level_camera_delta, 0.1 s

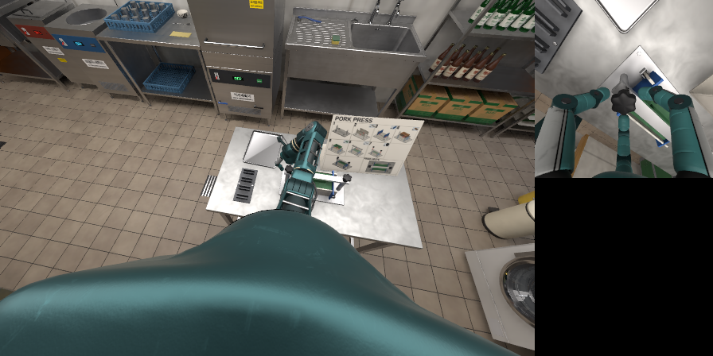R 104 722 453, 0 100 -1, 100 0 9, 48, tips 0 -33 153, 29 16 153, -28 16 153. Base. Camera 865, 0 88 48, 100 0 0

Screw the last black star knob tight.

R500500500500501500501i500500500m500500500 B500500500
